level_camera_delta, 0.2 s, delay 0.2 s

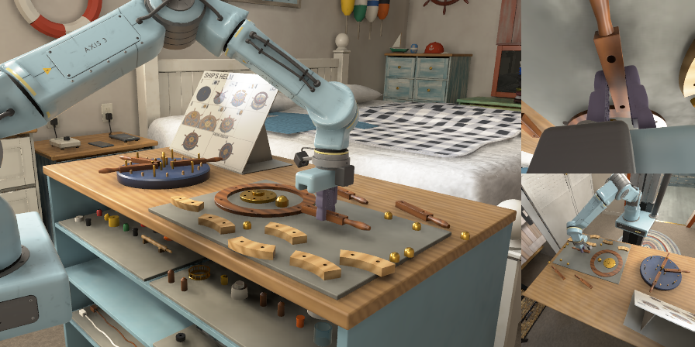R 132 293 843, 0 100 -1, -71 -1 -70, 17. Base. Camera 332, 0 25 97, 100 -1 0

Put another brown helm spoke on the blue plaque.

R454461554500468500483 B500500500
